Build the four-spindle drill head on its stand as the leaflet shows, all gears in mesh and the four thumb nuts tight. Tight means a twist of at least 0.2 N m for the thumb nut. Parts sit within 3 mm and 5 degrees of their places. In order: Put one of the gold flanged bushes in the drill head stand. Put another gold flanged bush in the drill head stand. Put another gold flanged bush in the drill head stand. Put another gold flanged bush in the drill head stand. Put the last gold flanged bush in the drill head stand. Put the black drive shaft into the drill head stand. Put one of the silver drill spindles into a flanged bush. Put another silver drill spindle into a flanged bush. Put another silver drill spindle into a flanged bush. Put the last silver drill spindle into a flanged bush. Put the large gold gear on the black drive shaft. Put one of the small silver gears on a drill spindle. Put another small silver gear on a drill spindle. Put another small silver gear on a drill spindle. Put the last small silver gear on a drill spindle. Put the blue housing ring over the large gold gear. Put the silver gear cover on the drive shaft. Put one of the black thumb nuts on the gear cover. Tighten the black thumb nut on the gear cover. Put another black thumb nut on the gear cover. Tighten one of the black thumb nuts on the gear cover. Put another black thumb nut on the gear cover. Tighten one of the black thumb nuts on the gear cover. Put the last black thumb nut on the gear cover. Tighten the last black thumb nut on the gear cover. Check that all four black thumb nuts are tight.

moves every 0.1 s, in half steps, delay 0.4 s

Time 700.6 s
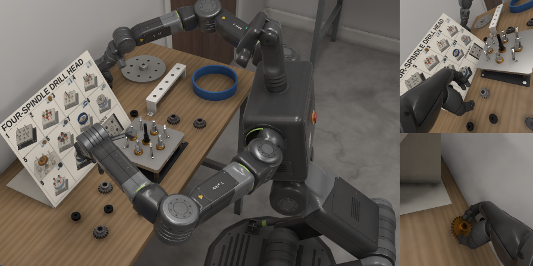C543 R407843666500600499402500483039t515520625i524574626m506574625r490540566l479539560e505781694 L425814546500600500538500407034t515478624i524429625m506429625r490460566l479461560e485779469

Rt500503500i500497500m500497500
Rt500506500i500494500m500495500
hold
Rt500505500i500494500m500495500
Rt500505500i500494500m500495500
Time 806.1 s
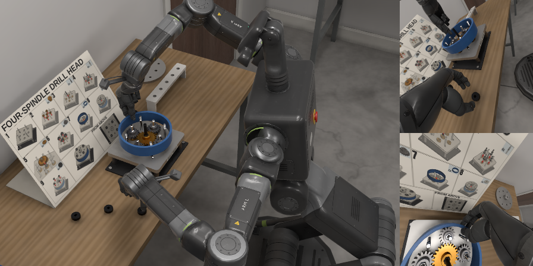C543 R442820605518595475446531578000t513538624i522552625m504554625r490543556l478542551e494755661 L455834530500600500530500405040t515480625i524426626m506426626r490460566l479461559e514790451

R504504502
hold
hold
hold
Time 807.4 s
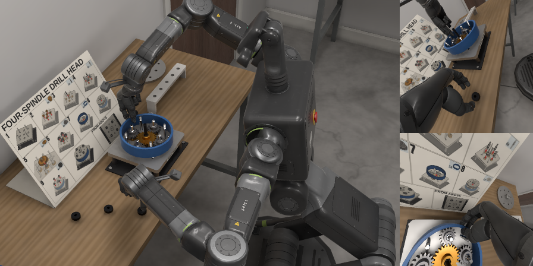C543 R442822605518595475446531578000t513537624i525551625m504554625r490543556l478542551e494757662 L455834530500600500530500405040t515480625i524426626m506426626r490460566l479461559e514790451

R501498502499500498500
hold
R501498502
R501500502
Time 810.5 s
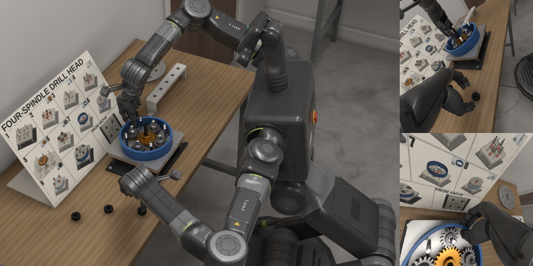C543 R442826605518595476446530579010t513533624i523557625m504558625r490542557l478542552e493759661 L455834530500600500530500405040t515480625i524426626m506426626r490460566l479461559e514790451

Rt501500500r500500502l500500502
Rr500500502
hold
Rr500500502
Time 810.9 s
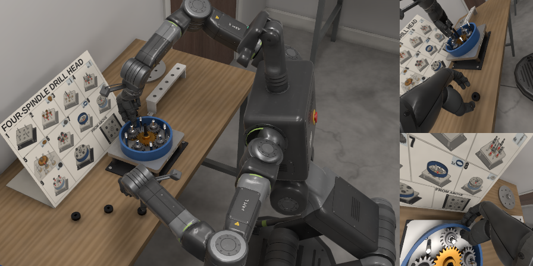C543 R442826605518595476446530579013t514532624i523561625m506560625r490539562l478539558e493759661 L455834530500600500530500405040t515480625i524426626m506426626r490460566l479461559e514790451

Rr500501501
Rr500501501
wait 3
Lt500503501i499496501m500503498
Lt500512501i498486501m499517488
Lt500523500i495477500m499528471
Lt500527498i494475498m500524461
Lt501521497i494482497m501513467
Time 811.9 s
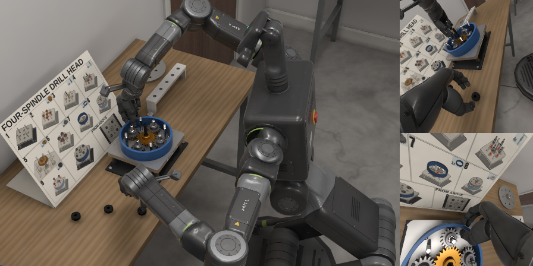C543 R442826605518595476446530579013t515532624i523561625m506561625r490540566l478539559e493759661 L455834530500600500530500405040t515480625i524426626m506426626r490460566l479461559e514790451

Lt500511498m501504482
Lm500502492
Lm500500494
R503496503 Lt500499500i500501500
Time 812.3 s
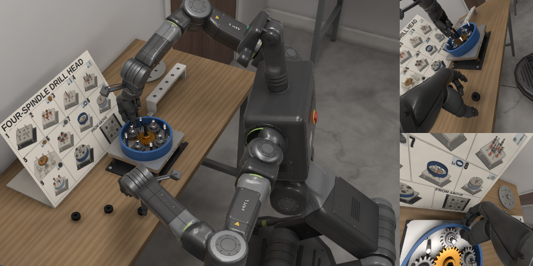C543 R442826605518595476446530579013t515532624i523561625m506561625r490540566l478539559e493759661 L455834530500600500530500405059t515502625i519403626m505453597r490460566l479461559e514790451

R503488503
R501476504 L501500502t500497501i499502501
R500458506 Lt500498501
R499444508t500499500i500501500m500501500 L501500502t500496501i500504501
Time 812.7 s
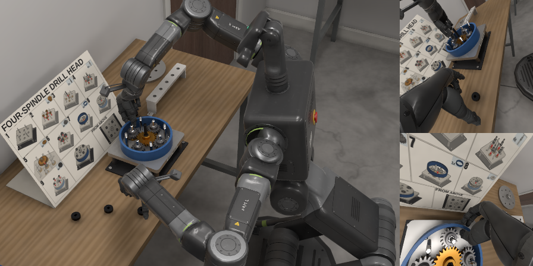C543 R442826605518595476446530579013t515532624i523561625m506561625r490540566l478539559e493759661 L455834530500600500530500405072t515512623i515395624m506457577r490460566l479461559e514790451

R501434520501500502500 L501502502
R504438536503502503500t500497500i500503500m500503500 L503504503t500497501i500504501
R508460559507504505500t500497500i500503500m500504500 L503504503t500498501i500503501
R511486580508506506500m500503500 L503502503t500492502i500508502m500500498r500500499l500500499
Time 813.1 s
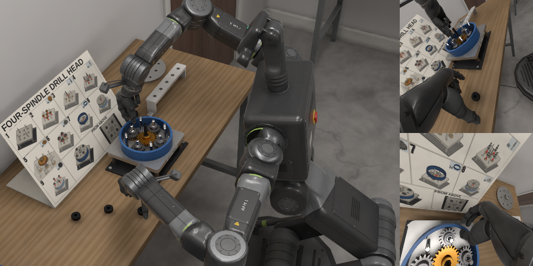C543 R441821606518595476446530579013t515532624i523561625m506561625r490540566l478539559e493757661 L455834530500600500530500405069t515510624i515396624m506456574r490460566l479461559e514790451

R513500589511506506500t500495500i500505500m500505500 L501504502t500497500i500504500m500501500r499500500l500500501
R512502590511506506500t500498500i500503500m500502500e532490552 L501504502t500497499
R511502589511506506500t500494500i500506500m500506500e533492548 L501504502t500495499i500500499m500500501r500500501l500500501
R512502587511506509500t500498500i500502500m500502500e533496548 L503504500t500497499i500502499
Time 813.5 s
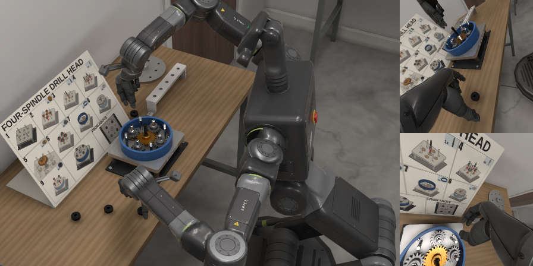C543 R442810613516596478447527580019t515530624i523564625m506564625r490540566l478539559e498752666 L455835530500600500530500405063t515507625i515401626m506456574r490460566l479461559e514790451

R511506586511506506500t500493500i500506500m500507500e533504548 L503508500t500497500i500504500
R508500586509506508500t500498500i500502500m500502500e535502544 L500502503t500497500i500505500
R506510587508504506500t500494500i500505500m500505500e532510543 L501506504t500496500i500505500
R504512587507504505500t500498500i500502500m500501500 L500502503t500494500i500506500
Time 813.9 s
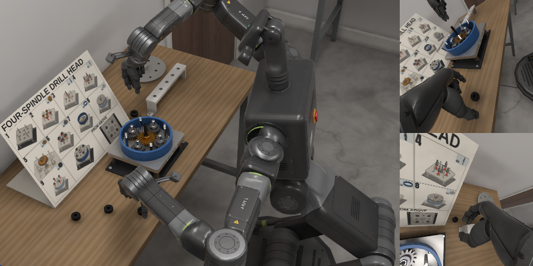C543 R443810632510598484449519584027t515526624i524568625m506568625r490540566l478539559e505750677 L455836530500600500530500405054t515500625i515406626m506457574r490460566l479461560e514789451

R502516588504504502500t501495500i500504500m500504500 L501502502t500491500
R501522587504504502500t501498500i500502500m500502500 L503504500t500495500i500505500
R498522586504504502500t500496500i500503500m500504500 L503508500t500497500i500505500
R498520584504504502500t500498500m500502500 L501512502t500497500i500505500
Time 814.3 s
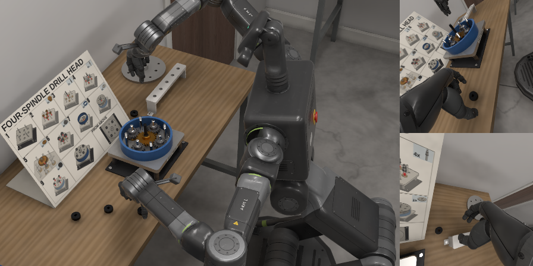C543 R445812650505599491452510587037t514521624i524573625m506573625r490540566l478540559e512751687 L455838530500600500530500405047t515496625i515412626m506456574r490460566l479461560e513790451

R499520585505504503500t500497500i500503500m500503500 L501514502i500505500
R501522587505504503500e526516527 L501514502t500497500i500505500
R501522584505504503500t500497500i500503500m500503500 L503510500t500497500i500505500
R498520584505504503500m500501500 L503506500t500496500
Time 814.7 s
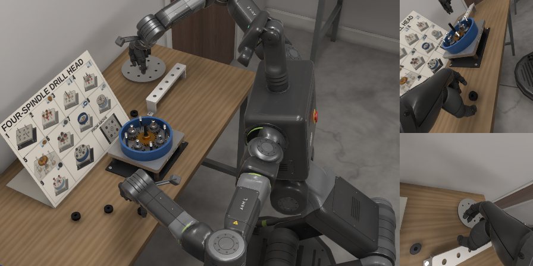C543 R444816668503600493454507589045t515517624i524576625m506577625r490540566l478540559e518756696 L455840531500600500530500405037t515489625i515418625m506456574r490460566l479461560e513790451

R500524582504504502500t500497500i500503500m500502500 L503502500t500496500
R500528579504504502500 Lt500499500i500502500
R501540560 Lt500493499i500508499m500500499r500500499l500500499
R501548538501502502500 Lt500499500i500501500m501500500r500500499
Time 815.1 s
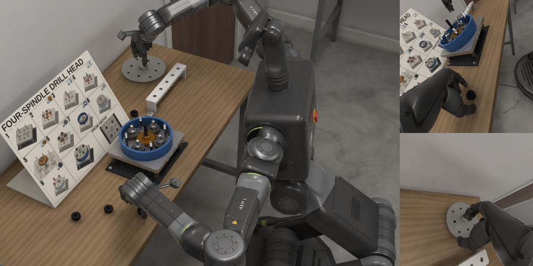C543 R444821686501600497457503590050t515514624i524580625m506580626r490540566l478539559e524759702 L455843531500600500530500405031t515486625i515424626m506456574r490460566l479461560e513790451

R502542517 Lt500499500i500498500m500500501r499500500
R502528509 Lm500500501r500500501
R504514502 Ll500500501
R503504500
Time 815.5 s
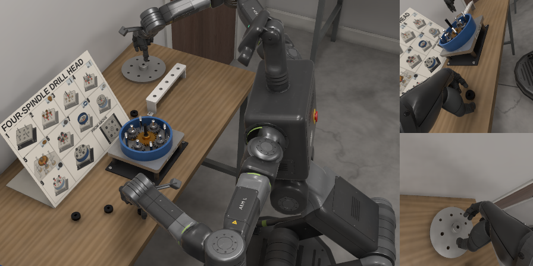C543 R443828702501600499459501591055t515512624i524582625m506582625r490540566l478540559e527765706 L455843531500600500530500405025t515482624i515428625m506456574r490460566l479461560e513790451

hold
hold
hold
hold
